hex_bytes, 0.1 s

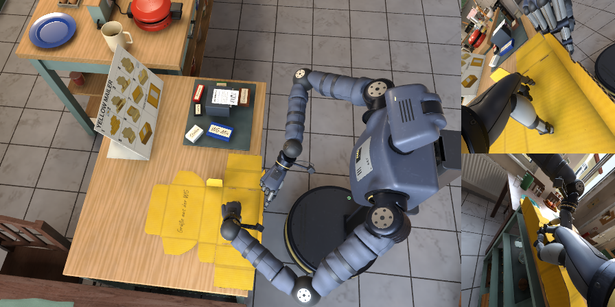R 123 1399 472, -18 96 -23, -56 -30 -77, 0, tips 33 78 94, 30 110 121, 5 39 64, -10 38 58, -22 37 54. L -15 1431 392, -2 100 -2, -4 -2 -100, 71, tips 16 11 122, 13 -107 123, 6 -43 74, -9 -40 66, -21 -39 60. Base. Camera 2304, -2 90 43, 100 3 0

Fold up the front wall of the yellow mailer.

7A483383888F7FC807FFF80080080080080080080080080080080080080080080080080080080080080069B80080080080980F804800800800800800800800800800800800800
